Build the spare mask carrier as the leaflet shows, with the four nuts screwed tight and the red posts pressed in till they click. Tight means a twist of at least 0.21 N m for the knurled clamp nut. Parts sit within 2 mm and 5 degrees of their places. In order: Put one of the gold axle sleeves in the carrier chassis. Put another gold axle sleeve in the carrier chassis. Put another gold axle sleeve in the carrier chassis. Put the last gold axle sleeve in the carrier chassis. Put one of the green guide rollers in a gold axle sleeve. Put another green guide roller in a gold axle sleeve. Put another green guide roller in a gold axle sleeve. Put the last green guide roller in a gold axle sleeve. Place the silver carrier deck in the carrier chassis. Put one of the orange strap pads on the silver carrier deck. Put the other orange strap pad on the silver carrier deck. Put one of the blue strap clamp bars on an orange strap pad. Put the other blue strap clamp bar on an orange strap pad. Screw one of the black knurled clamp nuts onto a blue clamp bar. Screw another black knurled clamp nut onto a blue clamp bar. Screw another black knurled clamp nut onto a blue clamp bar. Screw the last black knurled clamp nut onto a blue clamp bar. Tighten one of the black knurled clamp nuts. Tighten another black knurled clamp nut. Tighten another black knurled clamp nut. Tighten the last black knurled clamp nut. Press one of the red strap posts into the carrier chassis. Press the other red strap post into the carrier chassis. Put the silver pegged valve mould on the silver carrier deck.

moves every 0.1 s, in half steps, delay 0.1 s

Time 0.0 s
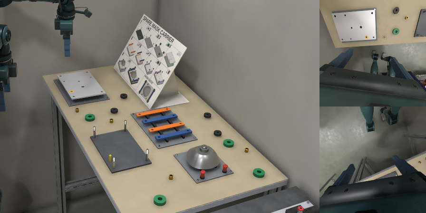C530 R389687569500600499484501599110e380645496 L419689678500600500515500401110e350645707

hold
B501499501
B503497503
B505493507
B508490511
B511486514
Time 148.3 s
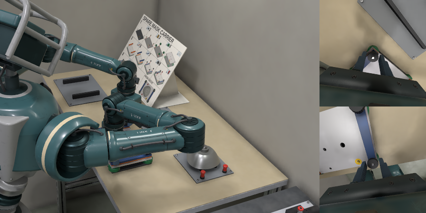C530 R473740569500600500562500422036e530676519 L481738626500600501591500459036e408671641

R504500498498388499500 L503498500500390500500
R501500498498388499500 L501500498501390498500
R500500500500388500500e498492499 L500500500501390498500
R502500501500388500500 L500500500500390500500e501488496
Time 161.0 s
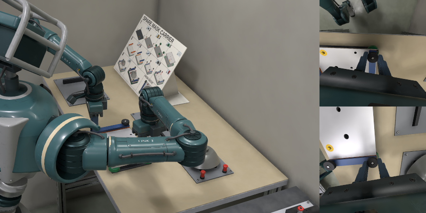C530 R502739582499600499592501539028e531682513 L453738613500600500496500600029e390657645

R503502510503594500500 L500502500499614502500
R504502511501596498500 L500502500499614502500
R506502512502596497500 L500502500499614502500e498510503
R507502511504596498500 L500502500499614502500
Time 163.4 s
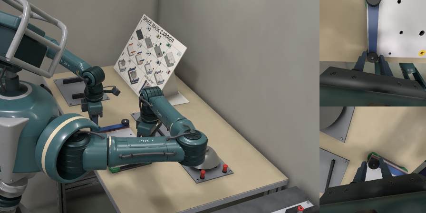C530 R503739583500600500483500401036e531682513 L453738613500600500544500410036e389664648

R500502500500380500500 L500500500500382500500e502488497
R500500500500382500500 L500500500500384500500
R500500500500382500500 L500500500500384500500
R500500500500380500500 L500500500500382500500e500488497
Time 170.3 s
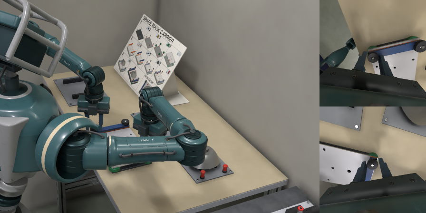C530 R502739583500600500596500471036e531682513 L453739613500600500595500530036e389661647

R500500500500382500500 L500498500501384498500
R500500500500382500500 L502498501501384498500
R500500500500382500500e500494500 L500500500500384500500e505484494
R500500500500380500500 L500500500500382500500
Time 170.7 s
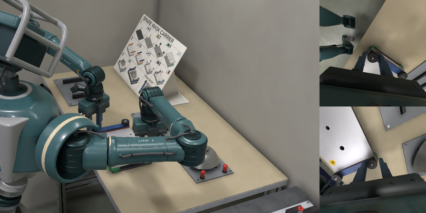C530 R502739583499600500589501546036e531682513 L453738613500600500548500587036e390658646

R500500500500380500500 L500500500501382498500
R500500500500382500500 L500500500501384498500e503484492
R500500500500382500500 L500500500500384500500
R500500500500382500500e500494500 L500500500500384500500
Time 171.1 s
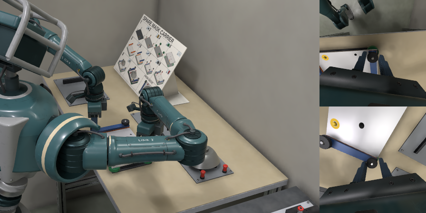C530 R502739583500600500509500600036e531682513 L453738613500600500454500589036e391655644

R500500500500382500500 L500500500500384500500
R500500500500382500500 L500498500500382500500e506476489
R500500500500382500500 L500500500501382498500
R500500500500382500500 L500500500501384498500
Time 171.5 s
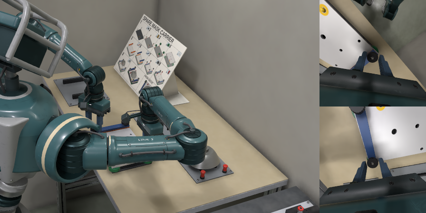C530 R502739583500600500429500571036e531681513 L453738613500600500402500521036e392650642

R500500500500380500500 L500500500500384500500
R500500500501382498500e500494500 L500500500500384500500e507474485
R500500500501390498500 L500500500500392500500
R500500500498430499500 L500498500500432500500
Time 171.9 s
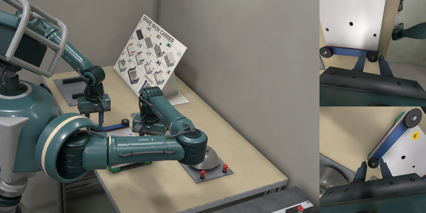C530 R502739583500600500400500491036e531681513 L453738613500600500420500440036e393646639

L500500500500476500500
hold
R500500500500500500500
hold
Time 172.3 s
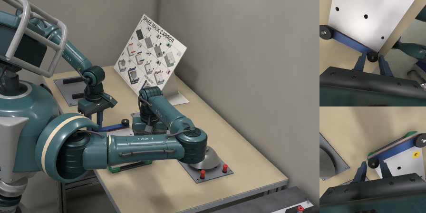C530 R502739583501600500402500480036e531681514 L453738613500600500427500432036e393645639

hold
R500500500500550500464 L500500500500548500464
R500500500500600500500 L500500500500596500500
R504500501501618498500 L500500500499614502500
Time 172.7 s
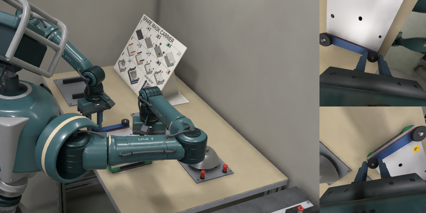C530 R502739583500600499401500516029e531681514 L453738613500600500408500462028e392648640

R504500501501618498500 L500502500499616502500
R504500501501620498500e501496498 L500502500500618500500e494518511
R504500501501620498500 L500502500500616500500
R504500501501620498500 L500502500499616502500
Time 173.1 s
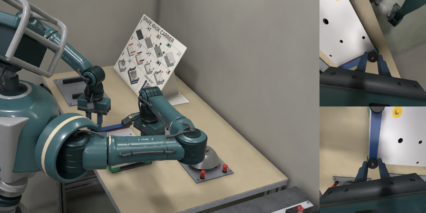C530 R502739583500600499449501586029e531681514 L453738613500600500411500546028e391652643

R503500502501620498500 L500502500499616502500
R503500502500620500500 L500502500500618500500
R503500502500620500500e501498498 L500502500500618500500e496512505
R503500502501622498500 L500502500500618500500
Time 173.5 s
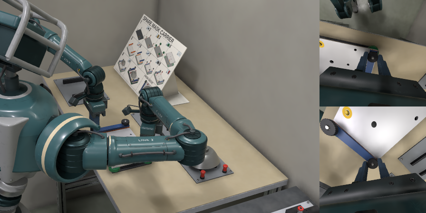C530 R502739583499600499544501590029e531682513 L453738613500600500489500599028e390656645

R503500502501622498500 L500502500500618500500
R503500502501620498500 L500502500500618500500
R503500502501620498500 L500502500499618502500e499512504
R503500502501620498500 L500502500500616503500
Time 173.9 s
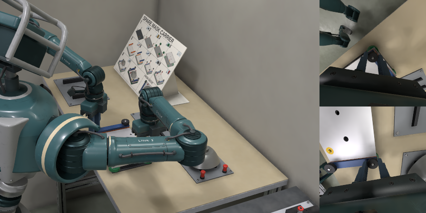C530 R502739583499600500595501532029e531682513 L453738613500600500561500579028e389660646

R503500502501620498500 L500502500502616501500
R505500504501620498500e500498500 L500502500499616502500
R505500504501620498500 L498502499499616502500
R505500504501620498500 L498502499499616502500
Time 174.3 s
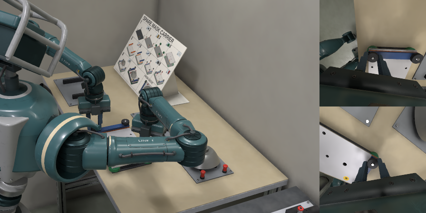C530 R502739583499600500585501447029e531682513 L453738613501600500600499505028e389662647

R505500504501620498500 L498502499499618502500e500508500
R506500502501620498500e501494498 L498502499500618503500
R506500502500620500500 L498502499500618503500
R506500502500620500500 L498502499500616503500
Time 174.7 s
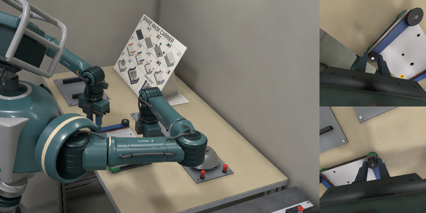C530 R502739583499600500514500401029e531682513 L453738613501600500568499426028e388664648

R506500502501622498500 L498502499500618503500
R506500502500620497500 L498502499500618503500e502504501
R506500502500612497500 L498502499500608503500
R504500501501572498500 L498502499500568503500
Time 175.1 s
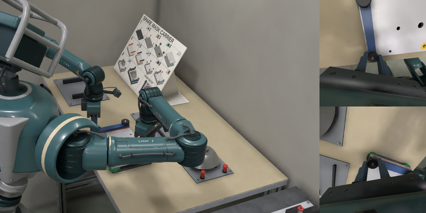C530 R502740583500600500433500426029e531683513 L453738613501600500489500401028e388666648

R504500501500528500500 L498502499502526501500
hold
hold
R504500501501452498510 L498502499500456500510
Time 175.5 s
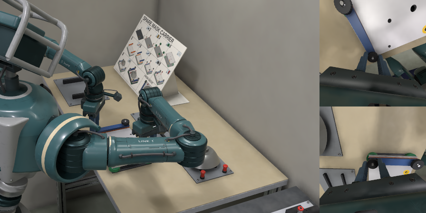C530 R502740583500600500425500434029e531683513 L453738613500600500478500403028e388667648

R504500501501402498507 L498502499500414500508
R502500501500382500500 L502500501500400500500e502488497
R502500501498382499500 L502498501500400500500
R500500500500382500500e500494500 L500498500502398501500
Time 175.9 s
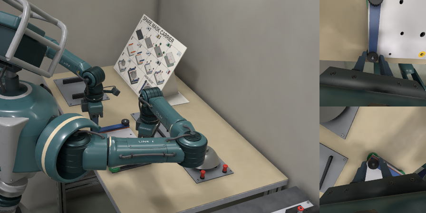C530 R502740583500600500494500400036e531683513 L453739613500600500544499410036e388665648

R500500500500382500500 L500500500502400501500
R500500500500382500500 L502500501501400498500
R500500500500382500500 L500500500501400498500
R500500500500380500500e500494500 L500500500501398498500e500488497
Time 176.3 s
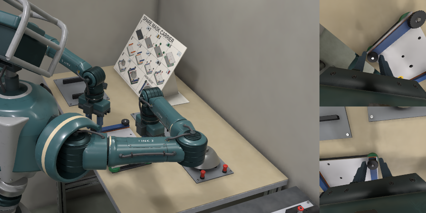C530 R502740583500600500574500432036e531683513 L453739613500600500594500465036e389664647

R500500500500382500500 L500500500500400500500
R500500500500382500500 L500500500500400500500
R500500500500382500500 L500500500500400500500e500486497
R500500500500382500500 L500500500501400498500
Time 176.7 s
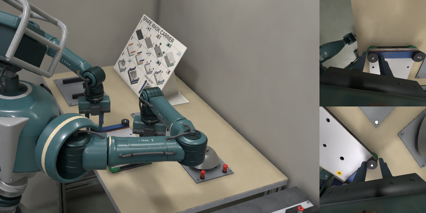C530 R502740583500600500599500513036e531682513 L453739613500600500593500538036e390661647

R500500500500382500500 L500498500501398498500
R500500500500382500500e500494500 L500498500500400500500
R500500500500382500500 L500500500500400500500
R500500500500382500500 L500502500501400498500e501486496
